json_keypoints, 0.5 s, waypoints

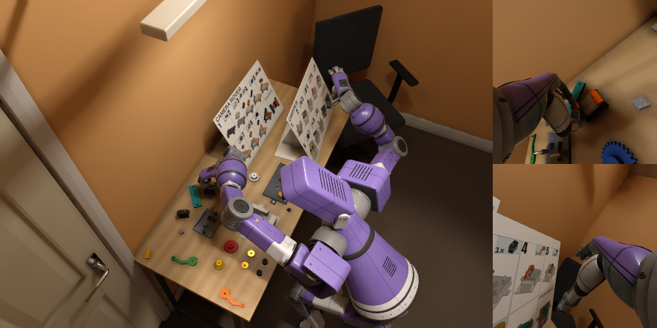R 447 -600 240, 42 -49 -77, 50 -58 64, 96, tips 15 -12 123, 21 106 124, 4 106 125, -13 107 122. L 651 66 44, -14 28 -95, -90 -43 1, 4, tips 18 -33 106, 18 -60 108, 6 -45 63, -10 -43 56. Base. Camera -19 699 1495, 34 -47 -82, -82 -57 -2
{"right": {"points": [396.7, -541.2, 331.6, 417.9, -566.0, 202.4, 476.4, -633.0, 276.9], "thumb": [15.0, -12.1, 123.0], "index": [21.1, 105.7, 124.2], "middle": [4.0, 106.4, 125.3], "ring": [-12.5, 106.8, 121.6]}, "left": {"points": [668.6, 31.3, 157.8, 640.5, 60.2, 44.1, 662.3, 70.8, 44.0], "thumb": [17.9, -32.9, 106.2], "index": [18.1, -59.6, 108.0], "middle": [6.1, -44.7, 63.0], "ring": [-10.1, -43.1, 56.0]}, "base": [0.0, 0.0, 0.000]}

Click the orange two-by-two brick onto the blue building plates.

{"right": {"points": [396.6, -541.2, 331.2, 417.8, -565.9, 202.0, 476.3, -632.9, 276.5], "thumb": [14.9, -12.0, 123.1], "index": [21.1, 105.6, 124.3], "middle": [3.9, 106.3, 125.3], "ring": [-12.6, 106.7, 121.6]}, "left": {"points": [672.4, 30.5, 152.4, 645.6, 60.6, 38.9, 663.4, 69.8, 38.9], "thumb": [17.9, -36.0, 105.2], "index": [19.1, -54.6, 106.0], "middle": [6.1, -44.7, 62.9], "ring": [-10.0, -43.2, 55.9]}}
